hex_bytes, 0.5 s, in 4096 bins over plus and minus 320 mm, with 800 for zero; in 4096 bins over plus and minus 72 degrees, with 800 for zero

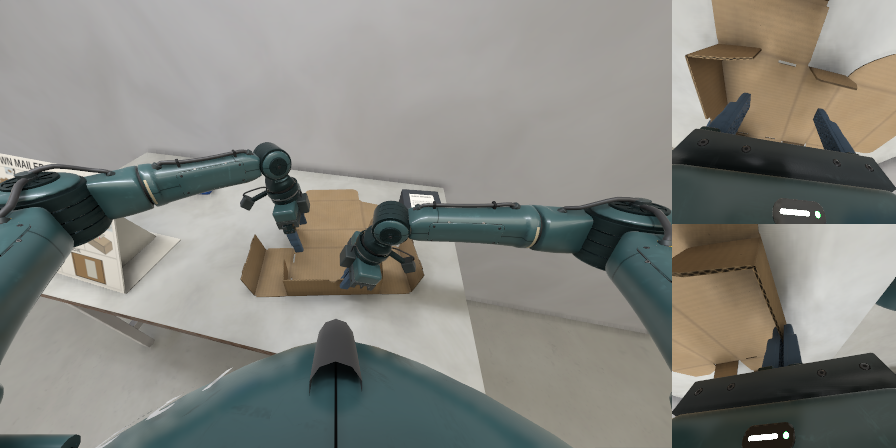R 22 467 277, -35 94 0, 2 1 -100, 3. L -93 429 398, 16 99 -2, -2 2 100, 89. Base. Head 0 45. Camera 530, 0 70 71, 100 0 0

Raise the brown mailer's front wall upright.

800800800800800800FFF8C995379B8738EF7F4000800800800800800
